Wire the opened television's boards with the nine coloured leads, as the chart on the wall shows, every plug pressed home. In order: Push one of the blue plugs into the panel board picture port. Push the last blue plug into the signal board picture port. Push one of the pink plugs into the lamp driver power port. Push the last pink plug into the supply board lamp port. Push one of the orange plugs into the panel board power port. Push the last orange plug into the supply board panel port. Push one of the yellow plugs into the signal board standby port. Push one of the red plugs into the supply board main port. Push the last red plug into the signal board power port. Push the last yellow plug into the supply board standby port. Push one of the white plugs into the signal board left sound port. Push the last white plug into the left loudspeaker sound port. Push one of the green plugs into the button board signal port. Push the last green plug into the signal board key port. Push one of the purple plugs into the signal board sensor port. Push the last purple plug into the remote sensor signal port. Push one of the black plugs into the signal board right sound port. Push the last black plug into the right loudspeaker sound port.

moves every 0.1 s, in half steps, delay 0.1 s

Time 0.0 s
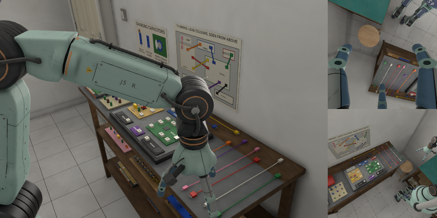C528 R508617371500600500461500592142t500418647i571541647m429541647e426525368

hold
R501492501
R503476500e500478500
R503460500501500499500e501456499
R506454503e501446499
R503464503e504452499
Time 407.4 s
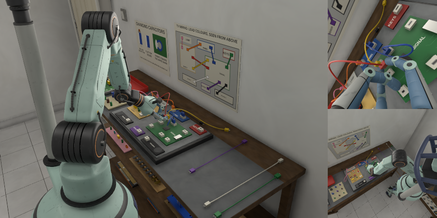C528 R486661538566569530445571457024t500528602i515506644m485504645e444541480

R495498514512498503500
hold
R500498503503500500500
hold
R500500500
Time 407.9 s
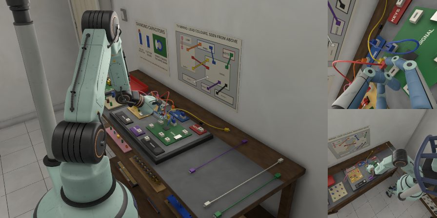C528 R486660540564567536444574463024t500528603i515506644m485504645e444540479

R497502500
R490504497497498500500
R481504494496496498500
R476506495496496498500
R476508495497496500500
R486504498
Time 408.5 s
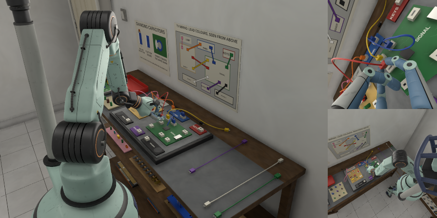C528 R482661539564567536445574460024t500528602i515506644m485504645e442540480

hold
hold
hold
R500502500497500500500
hold
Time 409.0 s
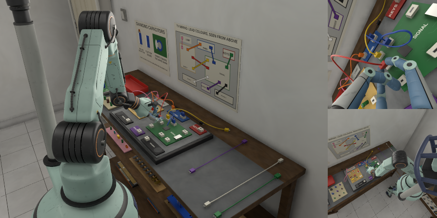C528 R480662539564568537446573459024t500528602i515506644m485504645e441540480

R500506503
R501510504
R502508506
R501506504
R500506503
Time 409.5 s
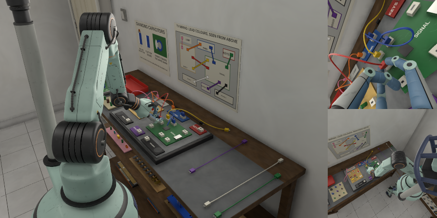C528 R480664540564568536446573459024t500528603i515506644m485504645e441542481

R500506503
R501508502
R502510499
R500508497
R502508499
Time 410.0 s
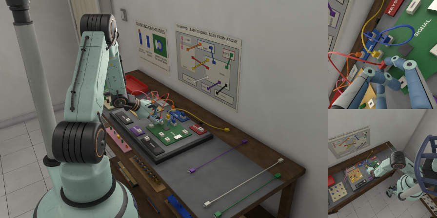C528 R480665540564568536446573458024t500528602i515505644m485502644e442543482

hold
hold
hold
hold
R503508500
R504512502
